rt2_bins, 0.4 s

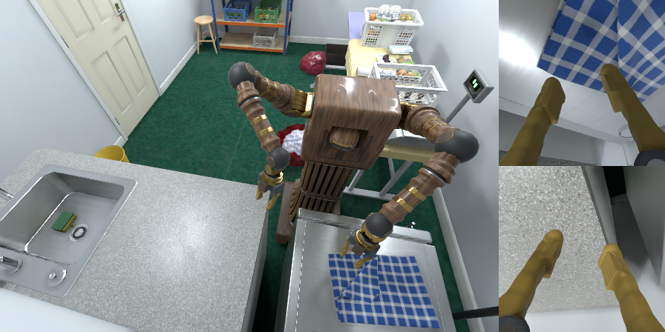R 469 -283 1043, 21 -15 -97, 57 82 0, 40. L 575 54 933, 22 -9 -97, 57 82 5, 40. Camera 876 -213 1796, -58 -17 -79, -23 97 -4

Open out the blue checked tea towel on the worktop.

0 128 128 128 128 128 128 154 120 118 127 127 132 128 146
